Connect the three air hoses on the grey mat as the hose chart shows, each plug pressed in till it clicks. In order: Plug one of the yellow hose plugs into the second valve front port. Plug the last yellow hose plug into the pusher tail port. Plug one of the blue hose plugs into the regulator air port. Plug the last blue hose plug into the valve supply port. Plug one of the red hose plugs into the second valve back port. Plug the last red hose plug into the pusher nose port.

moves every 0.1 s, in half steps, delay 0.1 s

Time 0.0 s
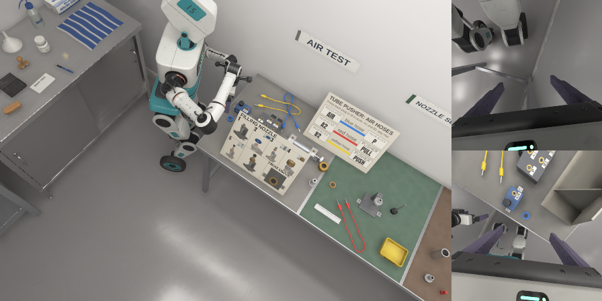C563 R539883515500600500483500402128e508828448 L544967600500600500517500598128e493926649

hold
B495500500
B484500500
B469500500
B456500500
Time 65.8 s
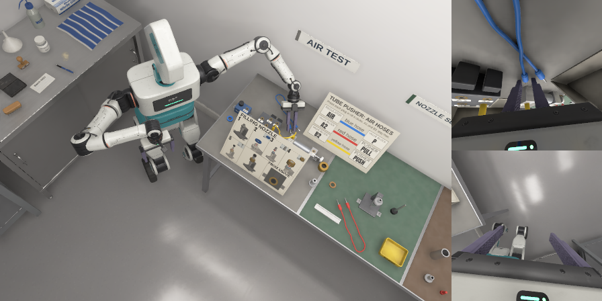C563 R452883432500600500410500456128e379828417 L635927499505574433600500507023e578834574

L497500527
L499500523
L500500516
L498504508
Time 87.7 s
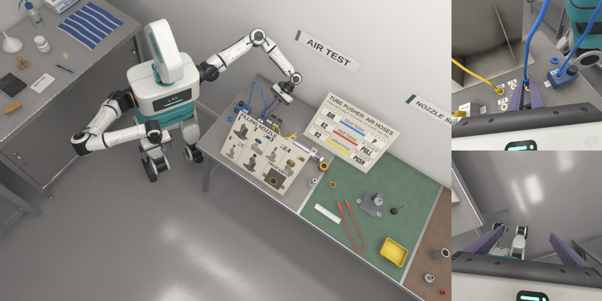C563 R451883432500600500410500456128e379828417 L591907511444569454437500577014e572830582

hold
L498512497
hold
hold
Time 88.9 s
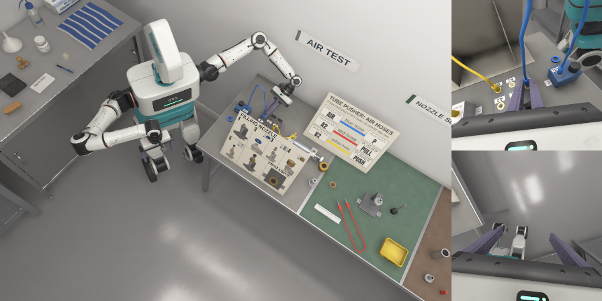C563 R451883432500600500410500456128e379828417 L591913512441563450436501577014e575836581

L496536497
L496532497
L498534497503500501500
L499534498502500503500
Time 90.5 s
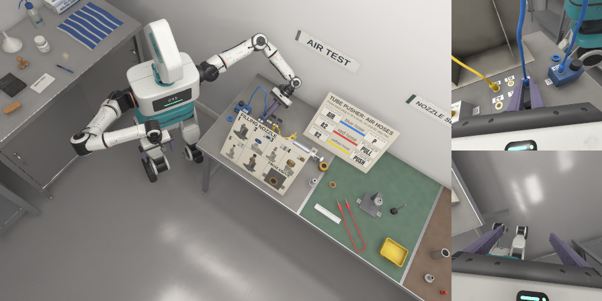C563 R451883432500600500410500456128e379828417 L591914511442565452437501578014e575836580

hold
L499498498
hold
hold
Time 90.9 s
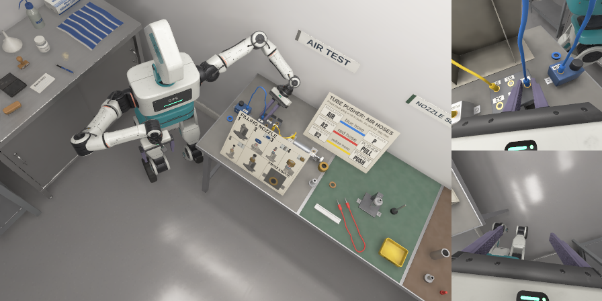C563 R452883432500600500410500456128e379828417 L591914511444570454437500577019e574833581

L501498502500500500515
L505488504
L511474508
L512458509
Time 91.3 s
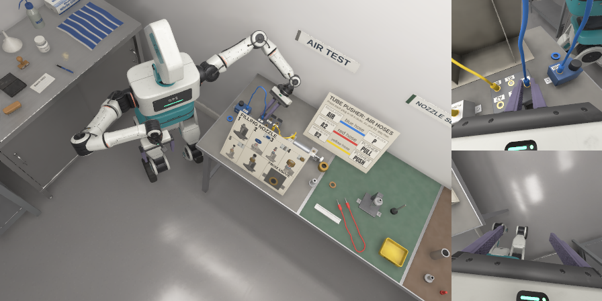C563 R452883432500600500410500456128e379828417 L592912512445570454437500577027e573833581

L509448509
L508442507
L506444506
L505456504
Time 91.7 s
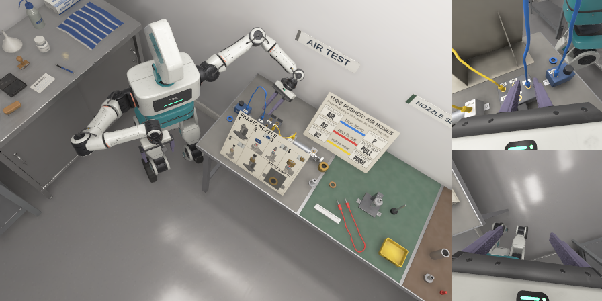C563 R452883432500600500410500456128e379828417 L594900514445570454437500577034e571829583

L504470503
L503484501
hold
hold
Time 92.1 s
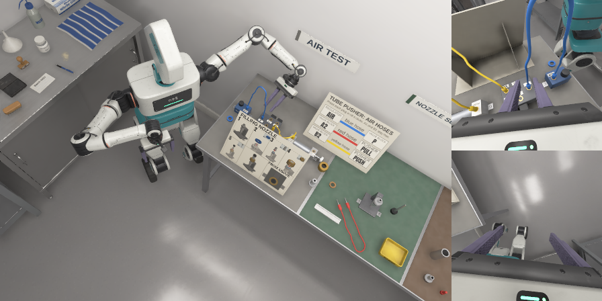C563 R452883432500600500410500456128e379828417 L595894514445570454437500577034e570827583

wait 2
R500500500
R500490500e500490500 L500490500e499486498
R500474500e500474500 L500476500e499470498
R500464500e500464500 L500464500e500462500
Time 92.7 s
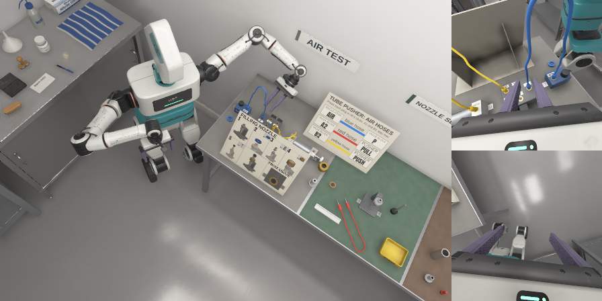C563 R452882432500600500410500456128e379827417 L595894514444570454437500577034e570826583

R500466500e500464500 L498466501e500464500
R500478500e500476500 L500476500e500474500
Le500490500
hold
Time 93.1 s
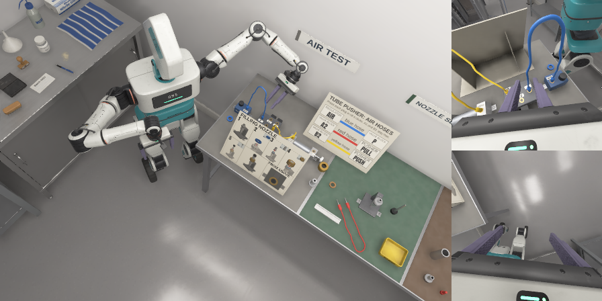C563 R452875432500600500410500456128e379820417 L594886514445570454437500577034e570819583

hold
R500498500
hold
R497498499502504499460 L500490504502500499500
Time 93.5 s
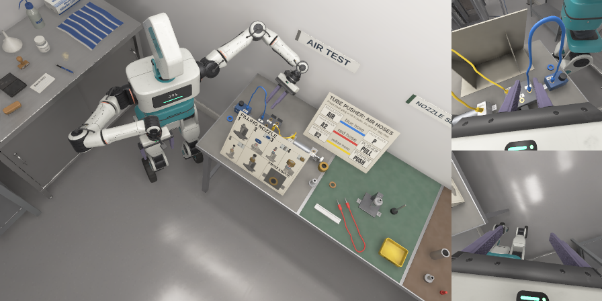C563 R452875432500600500410500456128e379820417 L594887514445570454437500577034e570819583

R488494495509516495460 L501466511
R476488490516530491460 L504436516503502496500
R463482486520540487500 L504410520505504493500
R451478482523546483460 L503398517509506491500
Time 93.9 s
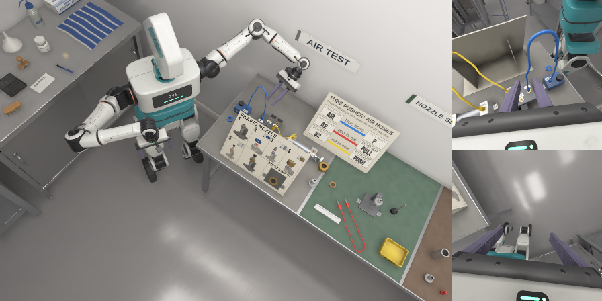C563 R449873431504600506406506467118e373822419 L595879516445571455437500578034e568816584

R443472479523548483460 L497394504510508490500
R437470478520550482460 L489402481509510488500e492456477
R434468475518550479460 L476418454509510488500e492450465
R431466474515550478460 L462432432509510488500e492450461
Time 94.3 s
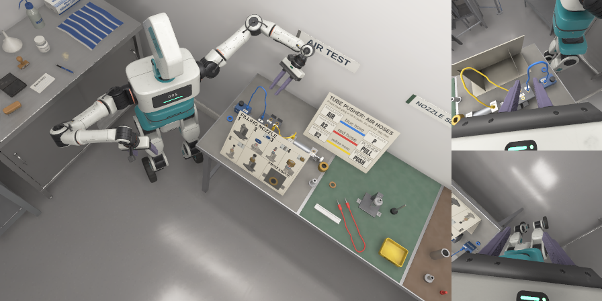C563 R435867426525595518403524510088e348832433 L594854515450579465442500582034e565805579

R427464472513550479500 L453440423508508489500e490450457
R427464472511548478466 L456448429504506491500
R428464474510548476500 L464460444503504494500
R428464474508550477500 L477472463
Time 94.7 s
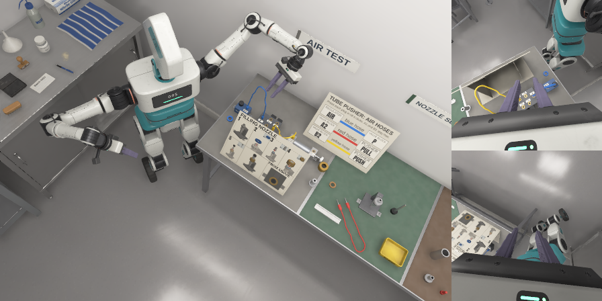C563 R421860421546588514417536543048e336839447 L585843502455585472447499585034e563796572

R430464473505552476500 L489486481
R434466475503550476500e476546568
R436468476501550477500
R439470477501552477500
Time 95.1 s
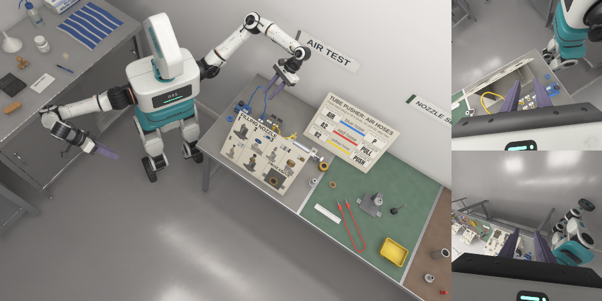C563 R405852415564577495448547572042e328849464 L582839497456586473448499585034e562793569

R444474478499552478500
R450476480496552477500
R456478483493552479500
R464480485494548481500e504540553
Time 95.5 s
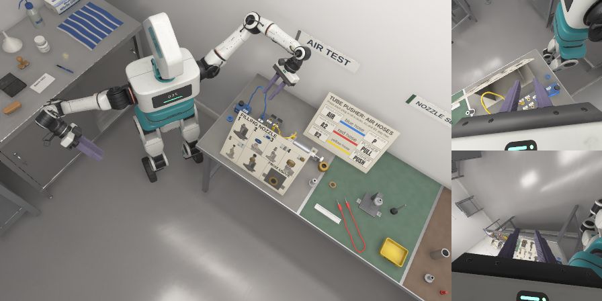C563 R392845410569563464495554584042e326861482 L582839497456585473448500585034e562794569

R476486490494536485500
R485492494495524491500 L500500500
R494498497498512497500
hold
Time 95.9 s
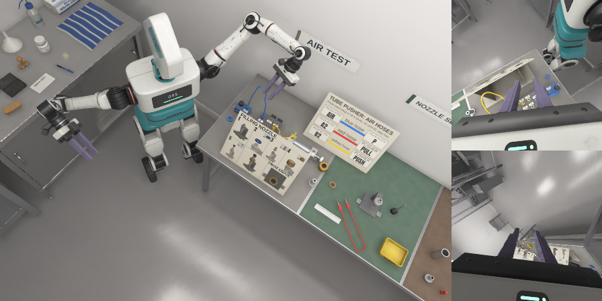C563 R387843408563554445521557579042e327866488 L582839497456585473448500585034e562794569

R500500500
hold
B499500499
B498500494
B497500486
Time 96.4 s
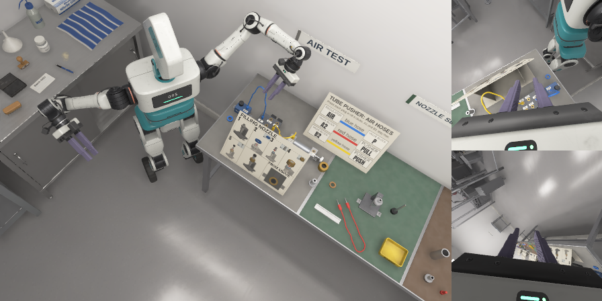C563 R387843409563554444521557579042e327866488 L582839497456585473448500585034e562794569

B496500478
L499500498 B494500470
R498500501 B492500463
B490501455
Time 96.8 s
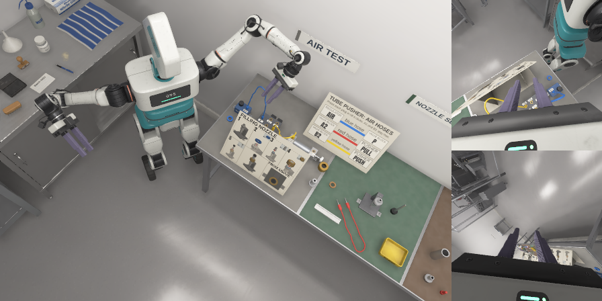C563 R379843414559555441526557578042e324866498 L579839490454585476453500588034e564794564

B489501449
L500500500 B487501443
R498500501 L499500498500502500500 B486500437
B486501432
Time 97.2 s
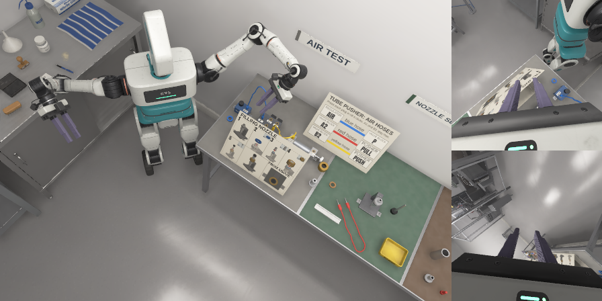C563 R361843432549554432537557573042e320866522 L571839475451585483467499595034e567794551

B485501428
B484501425
B483501422
B483501420
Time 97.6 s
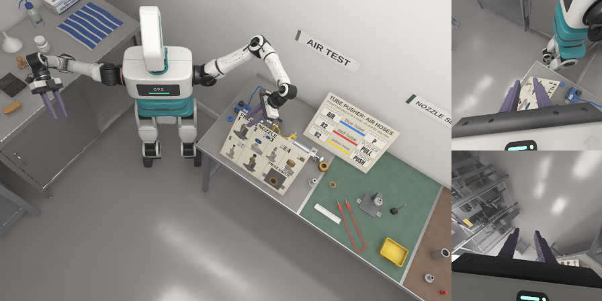C563 R340843460533554423552557563042e320866557 L554839456448585495490499599034e567793530

B482501418
B482502418
L500500500 B483502419
B483501421
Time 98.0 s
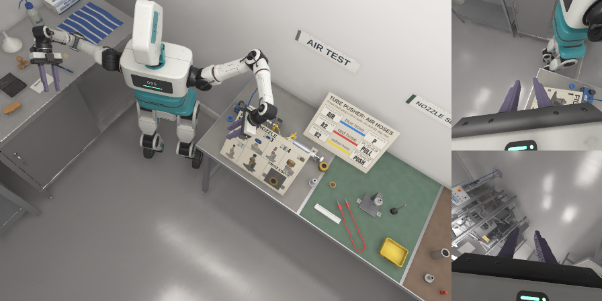C563 R324843497513554417567557548042e330866596 L531839440449586508515499599034e562793509

B483501423
B484501426
B485501429
B486501433
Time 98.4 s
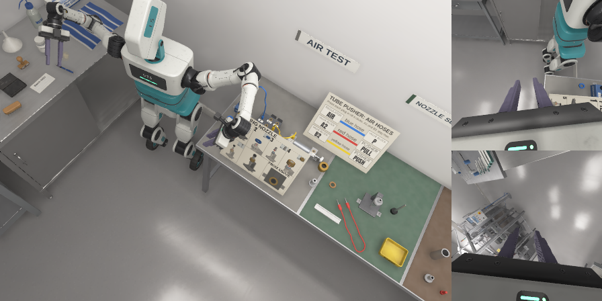C563 R319843539491554416577557529042e353866636 L503839430453586521540499591034e549793486

B487501439
B488501445
L502500499 B490500451
B491500458
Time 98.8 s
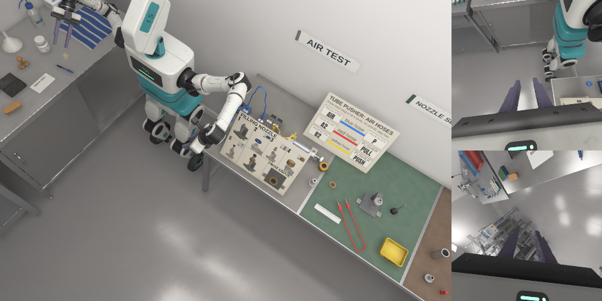C563 R321843565478554419581557516042e367866653 L485839427457586529555499584034e542793476

B492500465
R501500497 L502500499 B494500473
R501500497 L503500501 B496500481
B498500489
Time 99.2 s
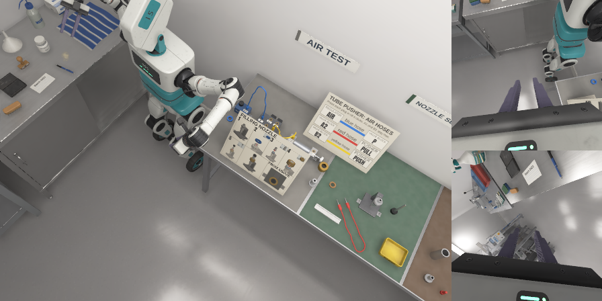C563 R325842582469554422582557507042e380866664 L473839427460585533564499577034e534794470

R498500497 L502500499500498500500
R499500498 B503500503
L500500500 B507500510
B512500516
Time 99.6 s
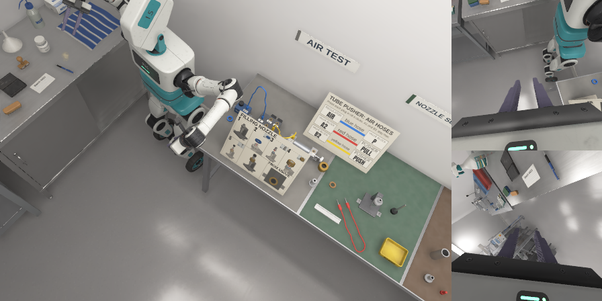C563 R325842584467554423582557506042e382866666 L471839427461585534564499577034e533794469

B516501521
R499500498 B521501527
R501500497 L502500499 B525501533
B529501538
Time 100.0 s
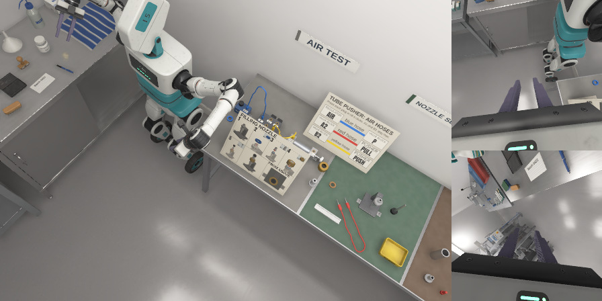C563 R319843571472554421581557511042e371866656 L475839423458585531559500581034e534794469

B533501543
R499500498 B536501549
B540502554
B543503558
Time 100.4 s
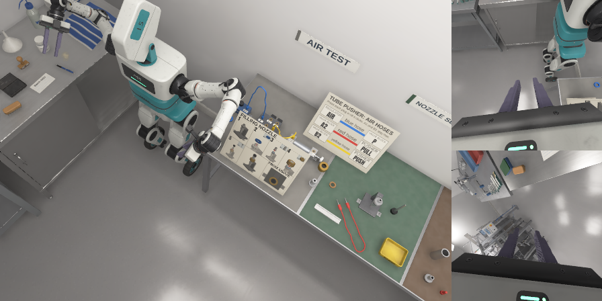C563 R310843542483554418579557521042e350866633 L483839416455585525548500588034e536794470

R501500497 L502502499 B547503562
B550503566
B552503569
B554503573
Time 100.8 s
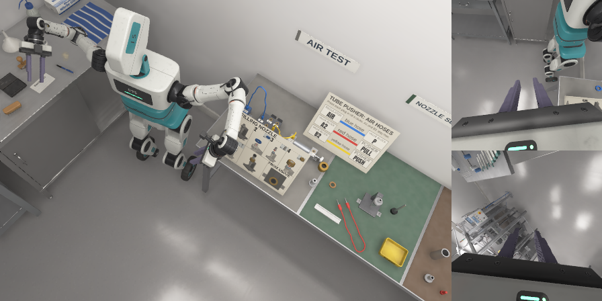C563 R303843492501554416573557538042e319865584 L499839407450585515528500596034e540794471

B556504576
B559504578
B560505580
B561505582
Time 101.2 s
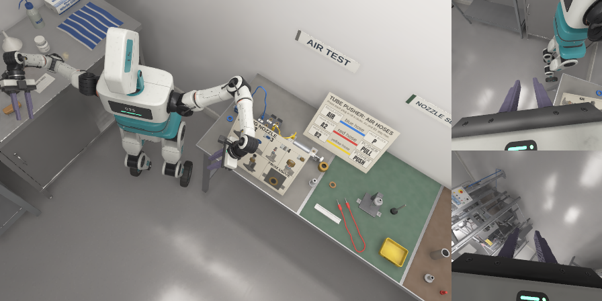C563 R306843446518554418564557552042e304865545 L516839402448585504508500600034e542794473

L503500501 B562505583
B563504584
R502500499 B563505584
B563505584
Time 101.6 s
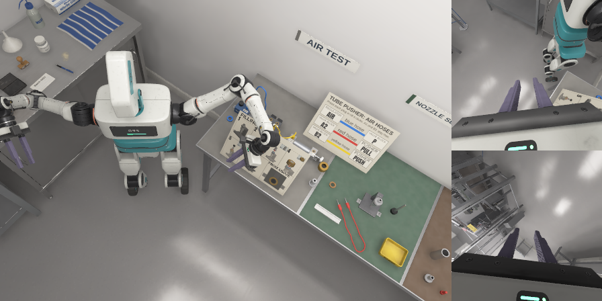C563 R323843389539554426548557567042e296865485 L537839401449585491482500598034e545794476

B563505583
B562505583
B561505582
B559504580
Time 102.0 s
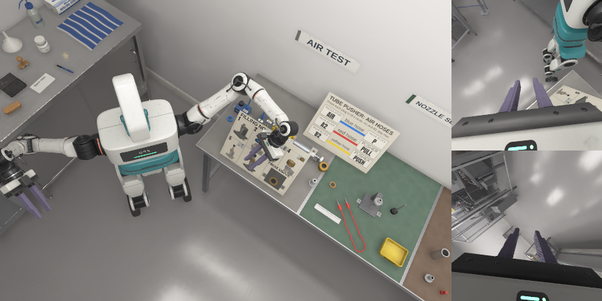C563 R354843339556554438530557577042e304865425 L558839405453585478458500591034e547794479

B558504577
B556504575
B554503572
B551503569
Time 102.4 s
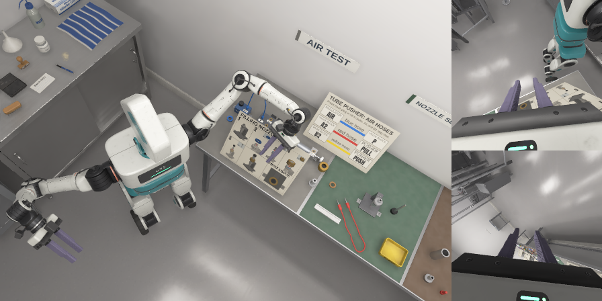C563 R394843301570555453510557582042e325865372 L577839413459585468437500578034e547794483

R498498501 B549503565
B546503561
B543502557
R498500501 L500500500 B539502552
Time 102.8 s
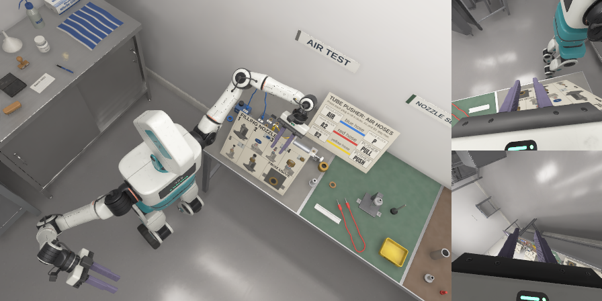C563 R434843277577555468494557582042e352865333 L590839424467585460423500564034e547794486

B535501547
B531501542
B528501537
L499500498 B524501532
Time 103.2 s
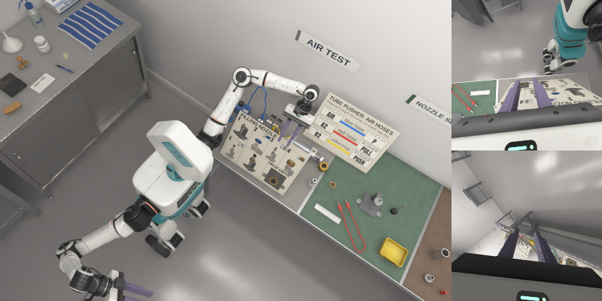C563 R466843264581555480482557580042e376865308 L598839433473585456414500552034e547794488

B520500526
B515500520
R496500500 B510500514
B506500509
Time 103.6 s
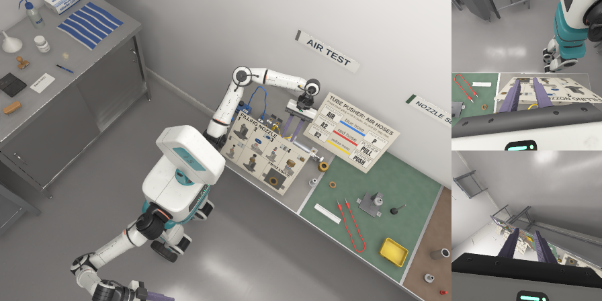C563 R484843259583555487475557578042e391865295 L603839438477585454410499544034e547794489

hold
hold
hold
hold
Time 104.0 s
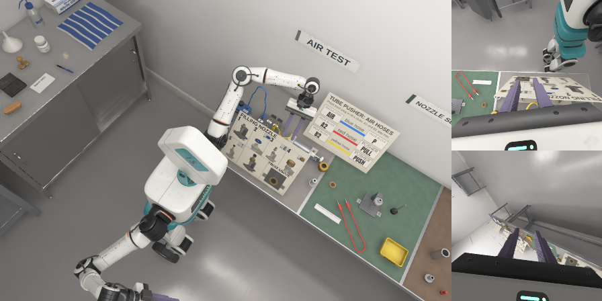C563 R487843259583555488474557578042e394866294 L603839440477585453410499543034e546794489

hold
hold
B505500502
B518500507
B533500512
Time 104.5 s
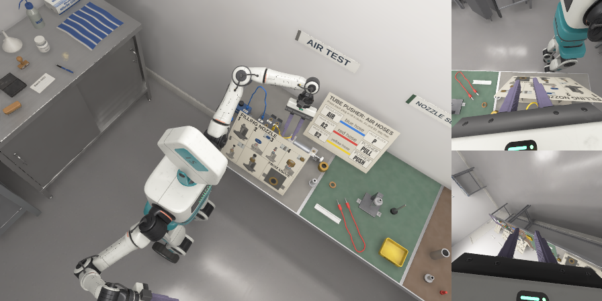C563 R489842259583554488474557578042e397866291 L603839440478585453410500543034e548794488

B546501517
B554501520
B557501521
B553501520
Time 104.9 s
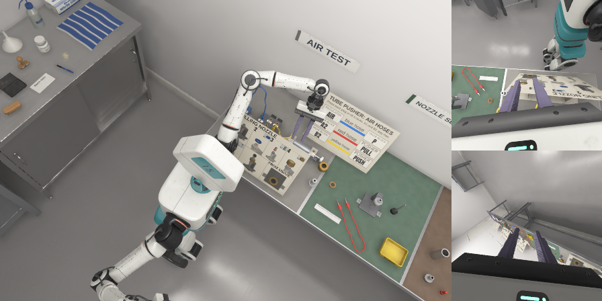C563 R514843249584554493470557576042e423866276 L619839436480585452407500538034e562794482

B545501517
B533500512
B517500506
B504500503
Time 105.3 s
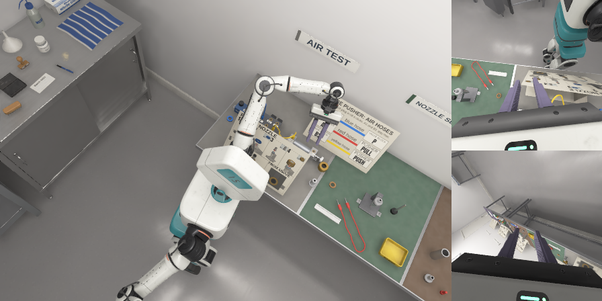C563 R537843242584555497466557575042e441865266 L634840433482585451406499533034e572794477

B499500505
B499500511
B501500518
B503500524
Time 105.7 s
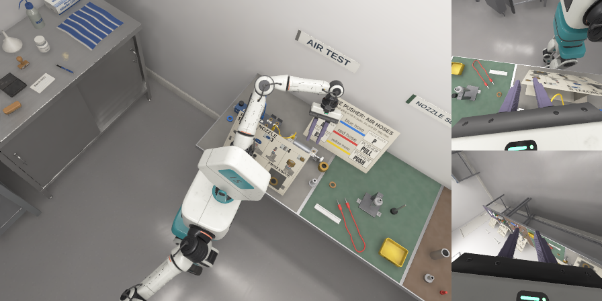C563 R539843242584554498465557574042e442866265 L632839436483585451405500532034e570794478

B504500530
L498500501 B504500535
R503500501 B504500540
B504500545
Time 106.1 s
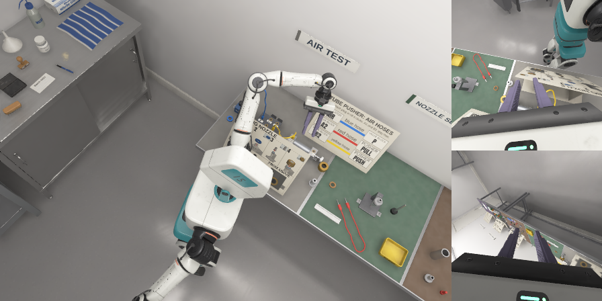C563 R554843245584554507457557570042e457865257 L626839447488585449402500522034e558794484

L501500502 B505501551
B505501556
B505500560
L498500501 B506500564
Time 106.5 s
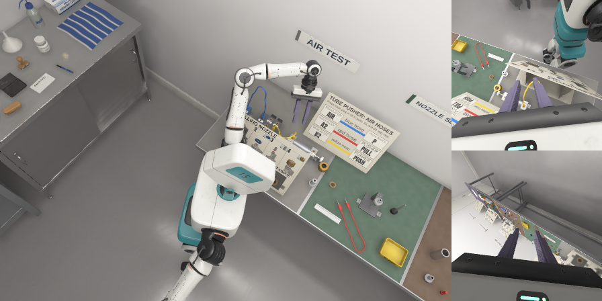C563 R573843252582554518448557564042e473865251 L617839462495585448400500508034e546794488

B506500567
B506500571
R501500502 B507501574
B507501577
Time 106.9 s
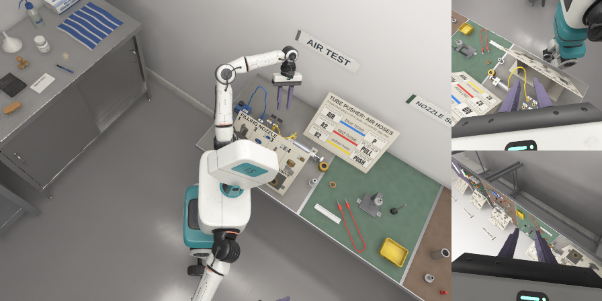C563 R599843266576555535436557551042e502865244 L598839480506585448401500487034e524794492

B507501579
B507500581
B508500582
B508500583
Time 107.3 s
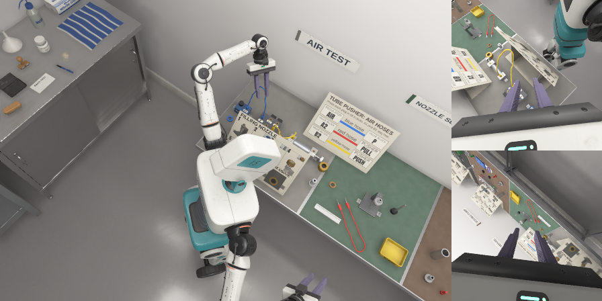C563 R626843289566554552425557535042e536865244 L573839497519585451407500464034e498794490

B508501584
B507501584
B507501584
B507501583
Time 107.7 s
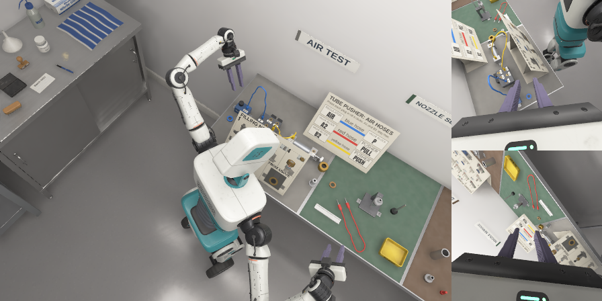C563 R647843320550555567419557514042e571865254 L543839507530585458419500441034e472794481

B508500582
B507500580
B507500578
B507501576
